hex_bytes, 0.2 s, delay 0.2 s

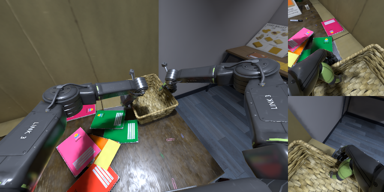R 145 508 557, -44 86 26, 83 28 47, 50, tips 15 13 125, 21 79 126, 4 78 125, -12 78 122, -27 78 109. L -94 509 459, 13 86 49, 93 -28 23, 49, tips 15 -14 124, 21 -79 126, 4 -78 125, -12 -78 122, -27 -78 109. Base. Head -8 46. Camera 1353, 0 72 69, 100 0 0

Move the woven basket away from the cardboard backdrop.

8008008008008008009F980082A8008007D78008007D78008007D88007FF7D8800800800800800800800A248007DB8008008368008008298008008288007FF828800800800800800800
